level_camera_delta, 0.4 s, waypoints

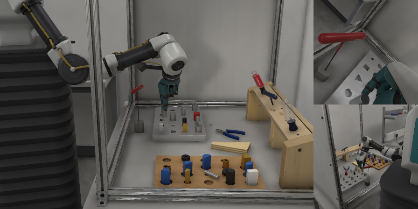R 25 421 1239, 1 100 1, -14 -1 99, 6, tips 15 33 124, 15 63 125, 7 45 62, -10 42 56, -22 41 51. Base. Camera 1315, 0 32 95, 100 1 0

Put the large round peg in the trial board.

R490517538500481500494t502514496i502486496m500500500r500500500l500500500 B500500500
